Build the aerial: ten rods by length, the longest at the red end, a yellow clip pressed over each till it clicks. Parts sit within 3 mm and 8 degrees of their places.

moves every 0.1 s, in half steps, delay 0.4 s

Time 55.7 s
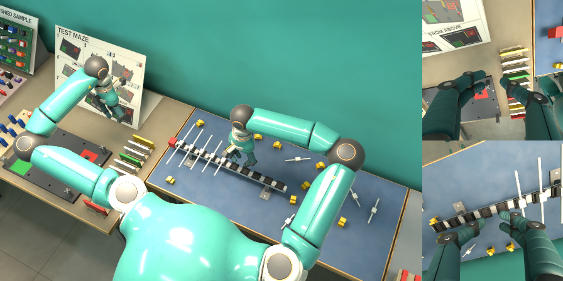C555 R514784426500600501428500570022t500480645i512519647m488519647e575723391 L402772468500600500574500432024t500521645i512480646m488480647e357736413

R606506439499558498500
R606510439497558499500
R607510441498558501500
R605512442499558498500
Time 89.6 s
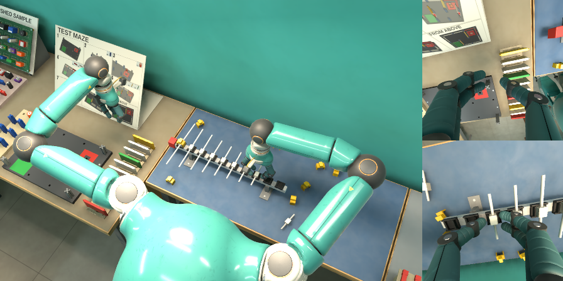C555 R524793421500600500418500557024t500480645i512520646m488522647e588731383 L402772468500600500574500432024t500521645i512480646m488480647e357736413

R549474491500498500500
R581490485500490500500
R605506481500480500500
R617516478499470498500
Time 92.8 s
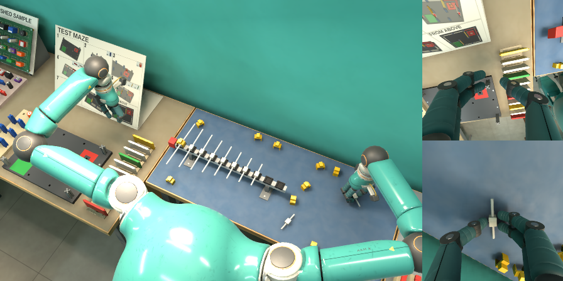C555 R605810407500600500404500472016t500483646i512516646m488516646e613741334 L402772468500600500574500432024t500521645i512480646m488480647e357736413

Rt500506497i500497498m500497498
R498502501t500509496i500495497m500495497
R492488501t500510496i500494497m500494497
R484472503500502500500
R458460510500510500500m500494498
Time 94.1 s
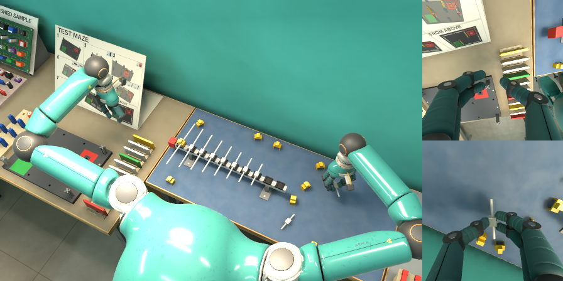C555 R585798412501600500400501491008t500487645i512513647m488512646e611737343 L402772468499600500574500432024t500521645i512480646m488480647e357736413

R383476509499538503500e457474574
R397486500501536502500e459474560
R416494494501530502500e464480547
R441502491499518503500
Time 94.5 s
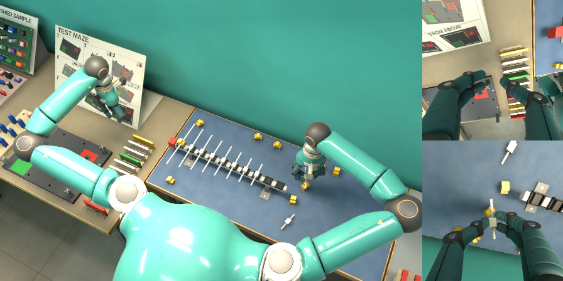C555 R560791416501600500402501518008t500487645i512513647m488512646e606734358 L402772468499600500574500432024t500521645i512480646m488480647e357736413

R464506492498510501500
R483504497
hold
R500500500501500502500
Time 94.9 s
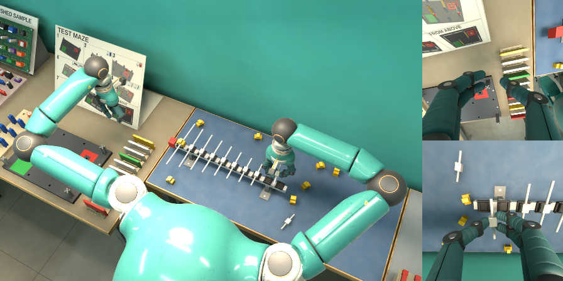C555 R538788417501600500409500542008t500487645i512513647m488512646e597729372 L402772468499600500574500432024t500521645i512480646m488480647e357736413

hold
R500502500
R500508500500502500500
R500516500500504500500
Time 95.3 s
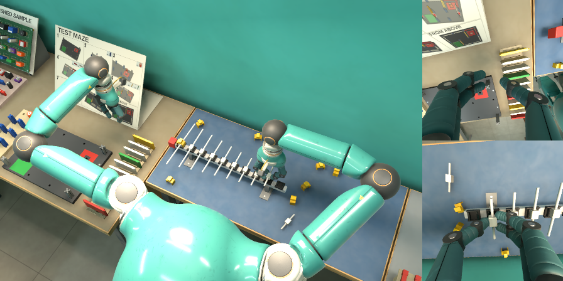C555 R533788416501600500411501546008t500487645i512513647m488512646e595728375 L402772468499600500574500432024t500521645i512480646m488480647e357736413

R500518500
R500514500
R500512500
R500510500t500506498i500495498m500495498
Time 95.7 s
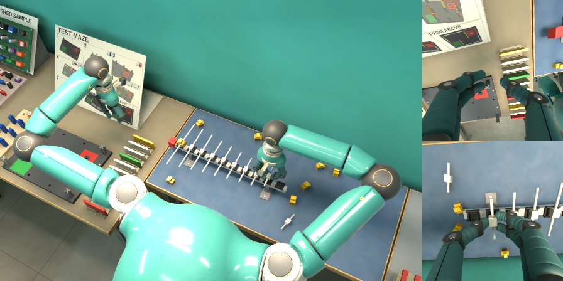C555 R533789416500600500412500547008t500487645i512512647m488512646e595729375 L402772468500600500574500432024t500521645i512480646m488480647e357736413

Rt500502499i500498499m500498499
Rt500499500i500501500m500501500
R500502500t500498500i500502500m500502500
Rt500497500i500504500m500504500
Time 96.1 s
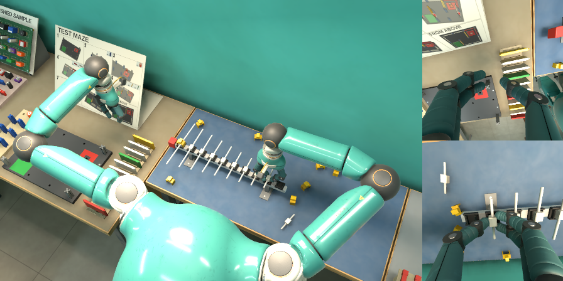C555 R533792416500600500412500548008t500487645i512512647m488512646e595731376 L402772468500600500574500432024t500521645i512480646m488480647e357736413

R500502500t500496499i500505500m500505500
Rt500496500i500507501m500507501
Rm500507501
Ri500505501m500506501
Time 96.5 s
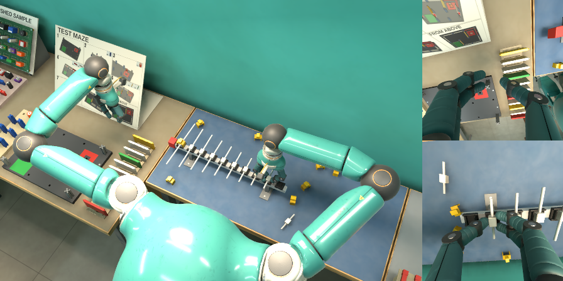C555 R533793416500600500412500548011t500485646i512513646m488513646e595731376 L402772468500600500574500432024t500521645i512480646m488480647e357736413

Ri500501500m500502500
Ri500499500m500499500
hold
hold
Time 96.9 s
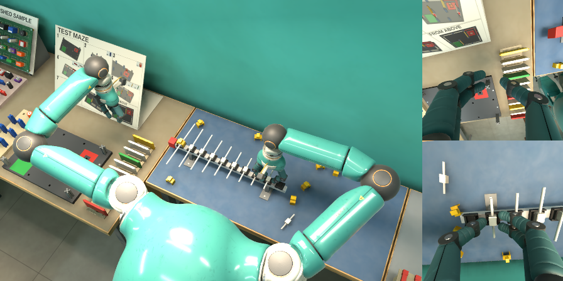C555 R533793416500600500412500548021t500481645i512519647m488518646e595731376 L402772468500600500574500432024t500521645i512480646m488480647e357736413

R500480500 L510492493
R504462498t500499500i500501500 L526484484
R522456495500502500500m500501500 L550486469
R548462489500506500500t500499500 L572494455
R583464484500518500500 L590504442
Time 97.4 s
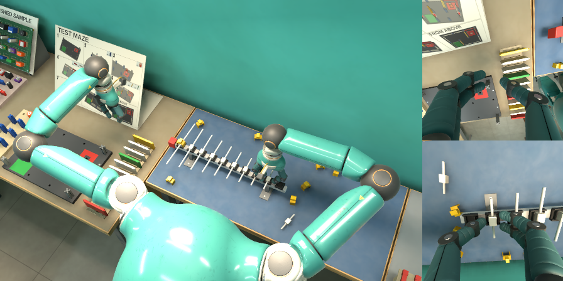C555 R533793416500600500412500548022t500480646i512519647m488520647e595731376 L402772468500600500574500432024t500521645i512480646m488480647e357736413

R609466479500534500500e544492408 L598510436
R620468474500550500500e540492399 L601516432499500498500
R622470474499560498500e532496405 L601518432
R625472475499566498500e524502412 L602520434
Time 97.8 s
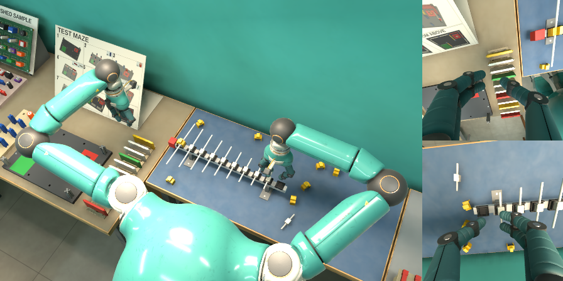C555 R540784414500600500414500551023t500479646i512520647m488520647e598728370 L414770461499600500574501432024t500521645i512480646m488480647e358735415

R625474475499566498500e518502417 L602522434
R625476475499566498500 L602524434
R620478474499564498500 L600524435e590472569
R607486476500560500500 L601524437
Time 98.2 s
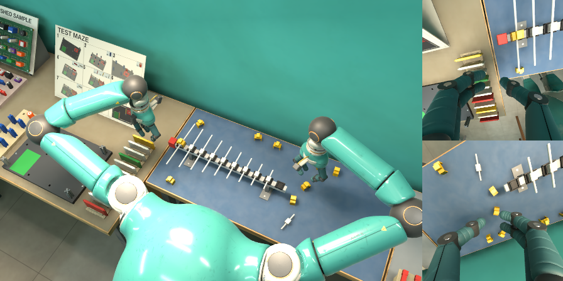C555 R565777409500600500440499580024t500479646i512520647m488520647e606727350 L436773446499600501574501432024t500521645i512480646m488480647e364732425

R588492480500552500500 L601524437
R562500487499538498500 L603526436
R539506493499520498500 L601526437e642480541
R518506496499508498500 L601526437e641480526
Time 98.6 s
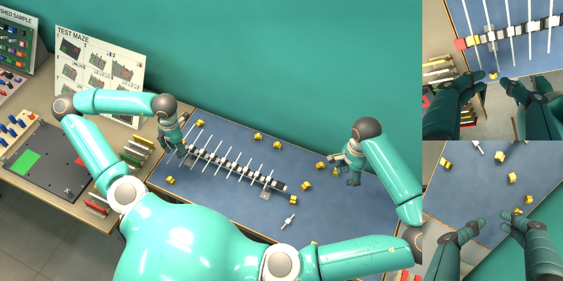C555 R591772403500600500484500599024t500479646i512520647m488520647e609728334 L457779432499600500574501432024t500521645i512480646m488480647e381727440

L602524439e642486513
L604526440e642492499
L604526440
L603526442
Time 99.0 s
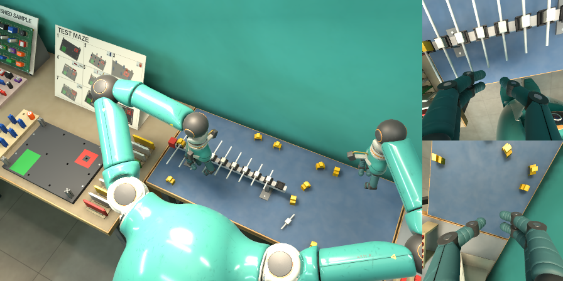C555 R603772401500600500508500600024t500479646i512520647m488520647e610730329 L479784419499600500574501432024t500521645i512480646m488480647e410722453

L603526442
L606526443e615510459
L607526445e606512452
L607526450e599518447
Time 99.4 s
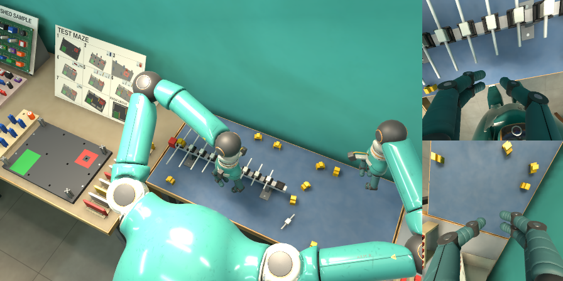C555 R604772401500600500508500600024t500479646i512520647m488520647e610730329 L502790405499600500574501432024t500521645i512480646m488480647e442720453

L606524452e592522441
L595520462
L579518471
L556514483500500496500
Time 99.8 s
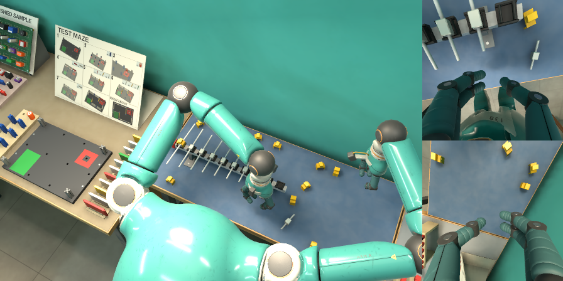C555 R603772401500600500508500600024t500479646i512520647m488520647e610730329 L524796393499600500574501432024t500521645i512480646m488480647e468723445

L535510491
L518506496
hold
L501500502
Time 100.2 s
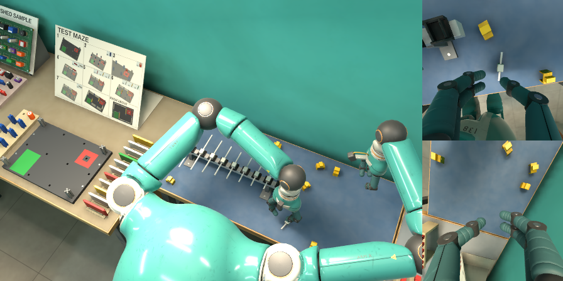C555 R603772401500600500508500600024t500479646i512520647m488520647e610730329 L543800385499600500574501432024t500521645i512480646m488480647e485728433

hold
hold
hold
L498514501500502500500
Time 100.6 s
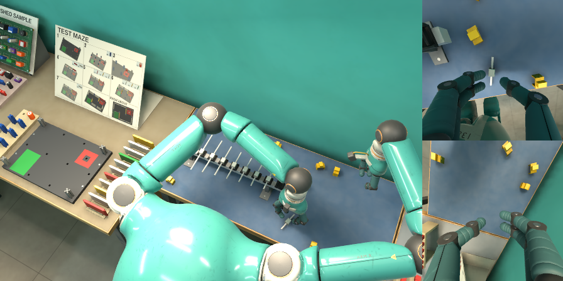C555 R603772401500600500508500600024t500479646i512520647m488520647e610730329 L547801385500600500574500433024t500521645i512480646m488480647e488730430

L498530501
L499536503500502500500
L499532503500502500500
L500524500
L500518500t500496500i500503500m500504500
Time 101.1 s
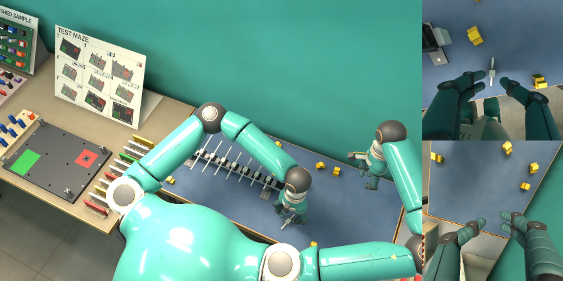C555 R603772401500600500508500600024t500479646i512520647m488520647e610730329 L546802385500600500573500432024t500521645i512480646m488480647e488730430

L500510500t500495500i500504500m500505500
L500506500t500495500i500504500m500505500
Lt500495500i500504500m500505500
L500500500t500495500i500504500m500505500
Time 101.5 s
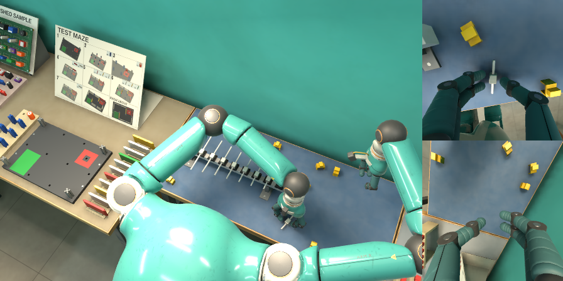C555 R603772401500600500508500600024t500479646i512520647m488520647e610730329 L546809385500600500573500431024t500521645i512480646m488480647e489734431

Lt500495500i500504500m500505500
Lt500497500i500504500m500505500
Lt500498499i500501500m500502499
Lt500494497i500503498m500504498
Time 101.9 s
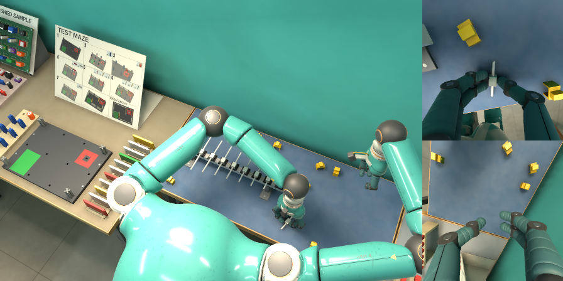C555 R603772401500600500508500600024t500479646i512520647m488520647e610730329 L546810385500600500573500431015t500516646i512484646m488485647e489735431

L500498500t500491496i500505498m500506497
L500484500500498500500t500492497m500505498
L500464504500496500500t500495498i500504499m500504499
L497440517500488500500
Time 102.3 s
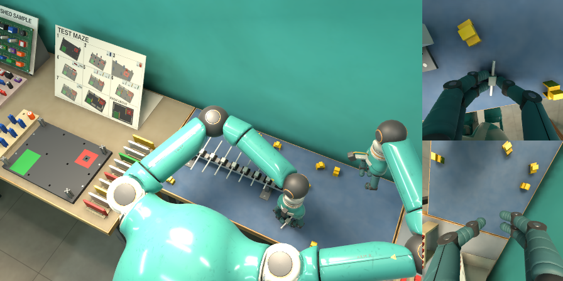C555 R603772401500600500508500600024t500479646i512520647m488520647e610730329 L546810385500600500573500431010t500514646i512486647m488487647e489735431

L495424533500482500500m500504498
L489420558501478502500
L484430582501476502500e449462532
L483450589500476500500e448472535
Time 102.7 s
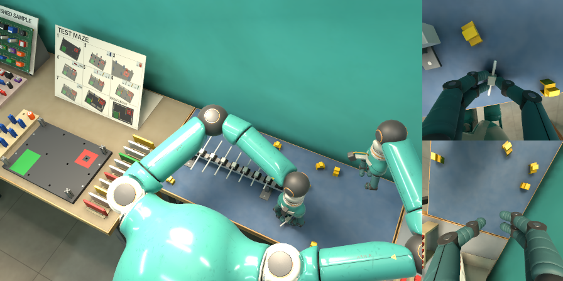C555 R603772401500600500508500600024t500479646i512520647m488520647e610730329 L546807385500600500574500432008t500512645i512486646m488488647e489733431

L485474579500478500500
L488496556498482501500
L493510534500488500500
L498510516
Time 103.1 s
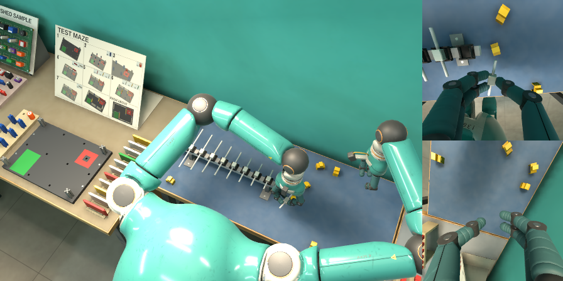C555 R603772401500600500508500600024t500479646i512520647m488520647e610730329 L544791397500600500583500445008t500512645i512486646m488488646e480725436

hold
L500500500501500502500
hold
hold
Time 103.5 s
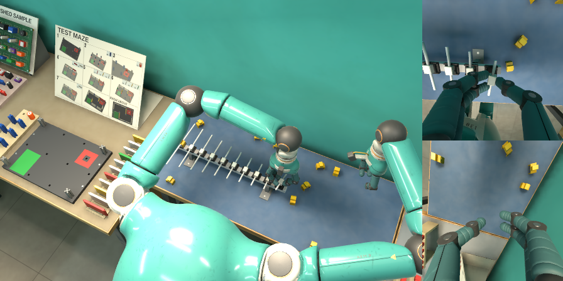C555 R603772401500600500508500600024t500479646i512520647m488520647e610730329 L541788410500600499590499456008t500512645i512486646m488488646e473724441

L500502500500490500500
L499504498499482498500
L499508498499484498500
L500512500500490500500
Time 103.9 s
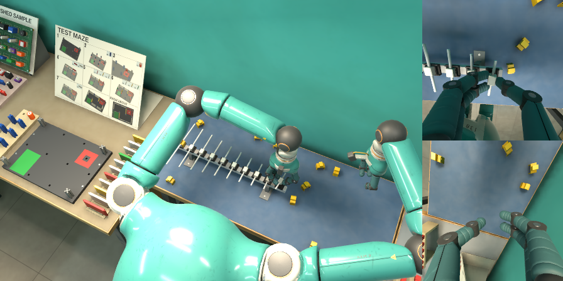C555 R603772401500600500508500600024t500479646i512520647m488520647e610730329 L541789410500600500590500457008t500512645i512486646m488488646e473724441

L500514500
L500514500
L500512500
L500510500t500497499m500503500
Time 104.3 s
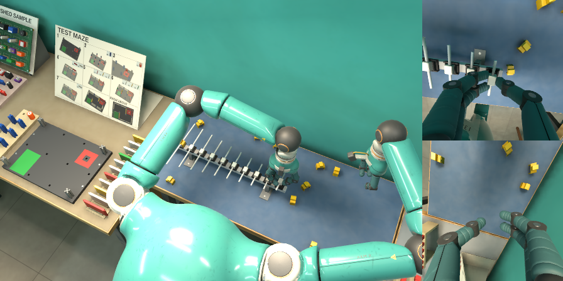C555 R603772401500600500508500600024t500479646i512520647m488520647e610730329 L541790410500600500594500465008t500512645i512486646m488488646e473724441

Lt500499500i500501500m500501500
L500502500t500501500i500499500m500499500
Lt500502500i500498500m500498500
Lt500503500i500496500m500496500
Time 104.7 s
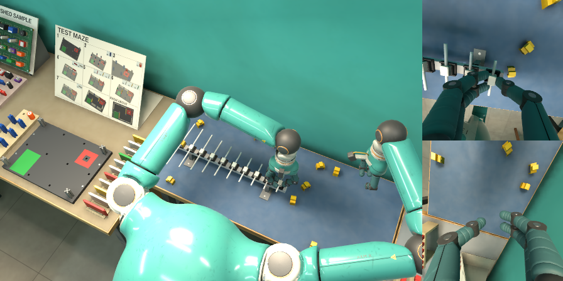C555 R603772401500600500508500600024t500479646i512520647m488520647e610730329 L541793410500600500594500467008t500512645i512486646m488488646e474725442

Lt500504500i500495500m500495500
Lt500505499i500494500m500494500
Lt500504500i500497501m500493501
Li500499500m500494501
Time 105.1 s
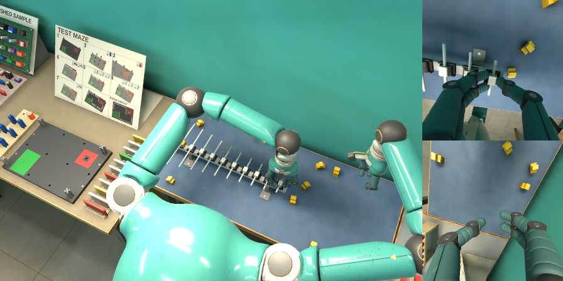C555 R603772401500600500508500600024t500479646i512520647m488520647e610730329 L541793410500600500594500467011t500514646i512486646m488487646e474726442

Lm500495501
Li500501500m500498501
Lm500501500
Lm500502500
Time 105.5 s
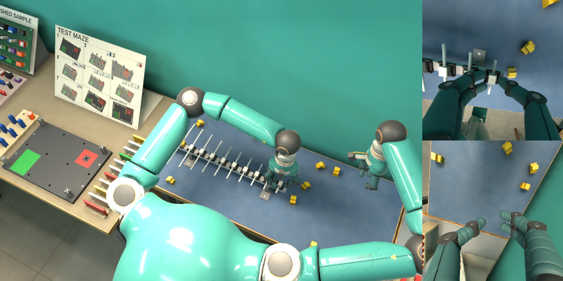C555 R603772401500600500508500600024t500479646i512520647m488520647e610730329 L541793410500600500594500467020t500519645i512480646m488483646e474726442

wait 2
L500480500m500501500
L499464498
L504462489500498500500
L511472480500496500500
L518486463500488500500
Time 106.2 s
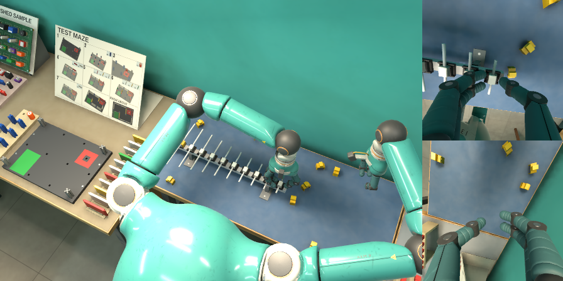C555 R603772401500600500508500600024t500479646i512520647m488520647e610730329 L541793410500600500594500467022t500520646i512481647m488480647e474726442

L526496446500478500500
L528504437500464500500
L529510439500452500500
L530512440500442500500e537486450
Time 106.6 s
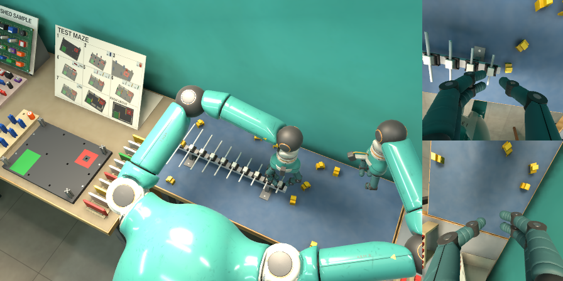C555 R603772401500600500508500600024t500479646i512520647m488520647e610730329 L542786408500600500595500468022t500520646i512481647m488481647e474722440

L529514439499438498500
L529514439499436498500
L528516441500436500500
L528516441500436500500
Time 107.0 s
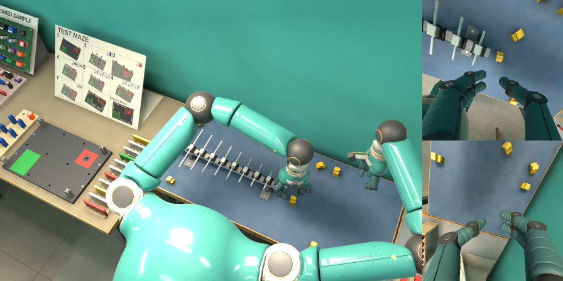C555 R603772401500600500508500600024t500479646i512520647m488520647e610730329 L548787396500600500600500493022t500520646i512481647m488481647e483721431

L527516439500436500500
L527518439499436498500
L528518441499438498500
L523516450500448500500e525522458
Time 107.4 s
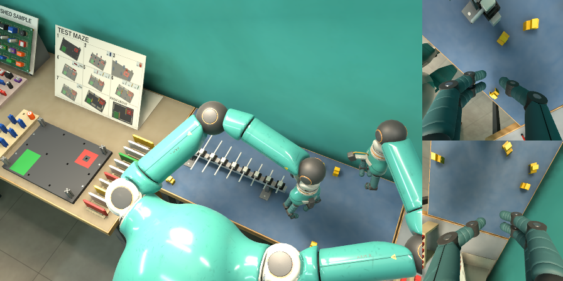C555 R603772401500600500508500600024t500479646i512520647m488520647e610730329 L554790383500600500592500539022t500520646i512481647m488481647e491719420

L519516460500458500500
L513514475499472498500
L508510483499486498500
L503506492
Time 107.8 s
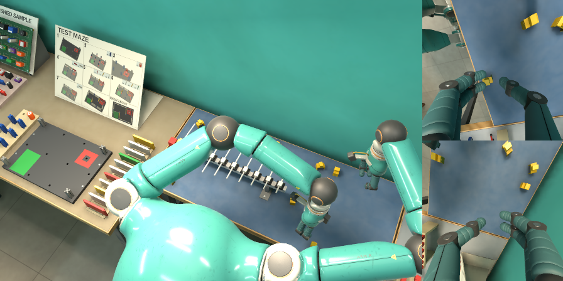C555 R603772401500600500508500600024t500479646i512520647m488520647e610730329 L561794370500600500564500577022t500520646i512481647m488481647e497720407

L502504499500498500500
hold
L500500500
L500502500
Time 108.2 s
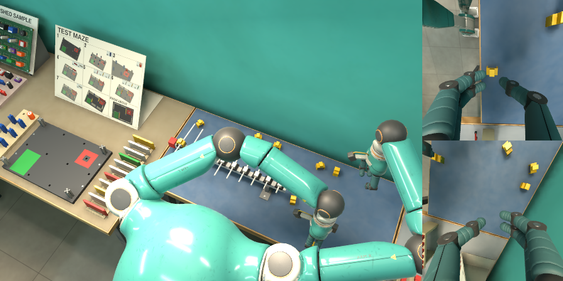C555 R603772401500600500508500600024t500479646i512520647m488520647e610730329 L564797364500600500546500589022t500520646i512481647m488481647e501723402

L500514500
L499528503
L499534503
L500530500
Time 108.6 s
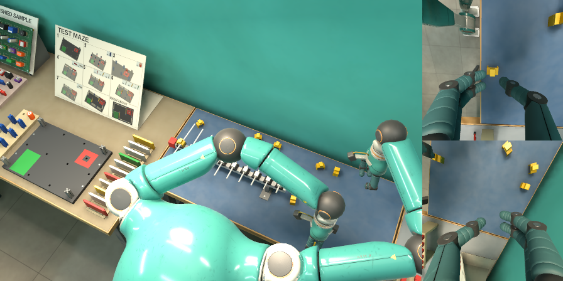C555 R603772401500600500508500600024t500479646i512520647m488520647e610730329 L564797364500600500545500589022t500520646i512481647m488481647e501723401

L500524500
L500518500t500496500i500505500m500505500
L500512500t500495500
Lt500495500i500505500m500505500
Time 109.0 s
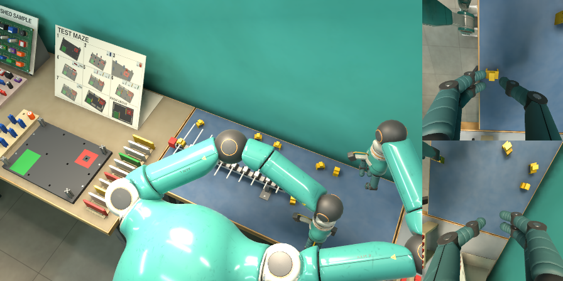C555 R603772401500600500508500600024t500479646i512520647m488520647e610730329 L564803364500600500545500589022t500520646i512481647m488481647e502726402

Lt500495500i500506500m500506500
Lt500495500i500505500m500505500
Lt500495500i500506500m500506500
Lt500498499i500502499m500502499
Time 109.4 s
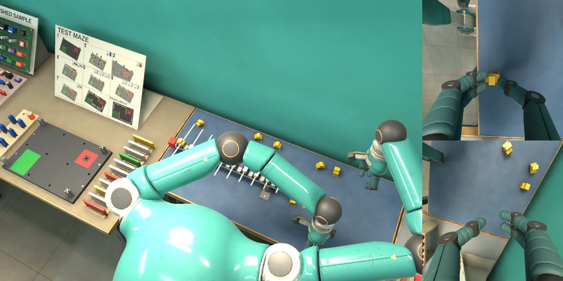C555 R603772401500600500508500600024t500479646i512520647m488520647e610730329 L564806364500600500545500589014t500516646i512485647m488485647e502728402

Lt500494497i500504498m500505498
Lt500490495i500507496m500507496
L498498501t500488495i500509496m500509496
L494486505
L484472514
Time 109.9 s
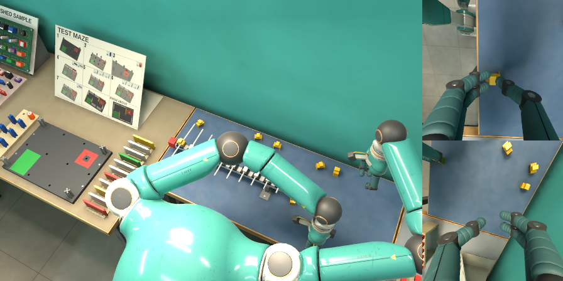C555 R603772401500600500508500600024t500479646i512520647m488520647e610730329 L564806364500600500545500589008t500514646i512488648m488488648e502728402

L461464531500504500500
L438460548500510500500
L421460564500518500500
L411462571500528500500
